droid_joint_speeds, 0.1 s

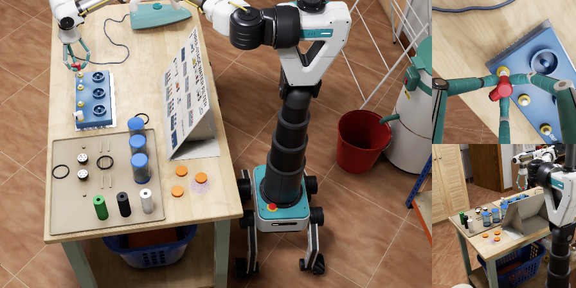R joints 89 141 -106 70 97 -74 -103, -248 -831 951, 0 0 -100, 85 52 0, 15, tips 0 -14 198, 12 7 199, -12 8 199. Torso joints 453. Base. Camera 1321 -378 2414, -62 4 -78, 5 100 1

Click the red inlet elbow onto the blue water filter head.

[0.03, 0.01, -0.04, 0.01, -0.02, 0.03, 0.01, 0.91, 0.000, 0.000, 0.000, 0.000, 0.000, 0.000, 0.000, 0.000, 0.000, 0.000, 0.000, 0.000, 0.00]
